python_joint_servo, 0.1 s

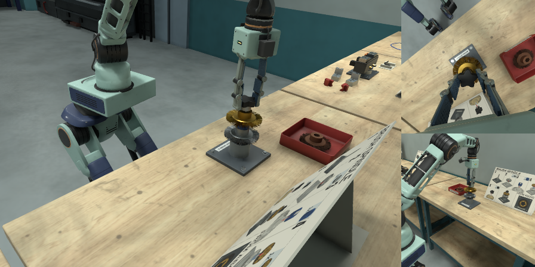R joints 29 41 46 64 -28 86 39, 608 -52 183, 0 0 -100, 47 88 0, 47. Torso joints 286. Base. Camera 884 -724 497, -45 73 -51, 83 55 6
arm.servo_j([0.514, 0.709, 0.803, 1.118, -0.490, 1.502, 0.686])
arm.gripper.move(0.047)
torso.move(0.286)
base.move(0.000, 0.000, 0.000)

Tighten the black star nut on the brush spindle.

arm.servo_j([0.486, 0.689, 0.736, 1.117, -0.443, 1.482, 1.124])
arm.gripper.move(0.037)
